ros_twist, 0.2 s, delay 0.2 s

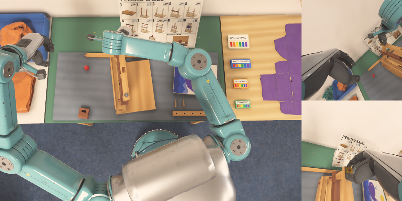R 597 -22 332, 5 20 -98, 64 -76 -13, 17, tips 14 31 124, 25 63 125, 6 63 125. L 561 224 507, 0 0 -100, -91 42 0, 33, tips 15 -23 125, 24 -70 125, 7 -71 126. Base. Camera 188 13 1154, 16 -7 -98, -38 -93 0

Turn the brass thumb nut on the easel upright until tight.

right_twist: {linear: {x: 0.000, y: 0.001, z: 0.002}, angular: {x: -0.10, y: -0.39, z: 2.02}}
right_gripper: {position: 0.023}
right_thumb: {thumb_x: -0.002, thumb_y: -0.012, thumb_z: 0.001}
right_index: {index_x: 0.004, index_y: 0.008, index_z: 0.001}
right_middle: {middle_x: 0.000, middle_y: 0.017, middle_z: 0.001}
left_twist: {linear: {x: 0.000, y: 0.000, z: 0.000}, angular: {x: 0.00, y: 0.00, z: 0.00}}
left_gripper: {position: 0.033}
left_thumb: {thumb_x: 0.000, thumb_y: 0.000, thumb_z: 0.000}
left_index: {index_x: 0.000, index_y: 0.000, index_z: 0.000}
left_middle: {middle_x: 0.000, middle_y: 0.000, middle_z: 0.000}
cmd_vel: {linear: {x: 0.000, y: 0.000}, angular: {z: 0.00}}
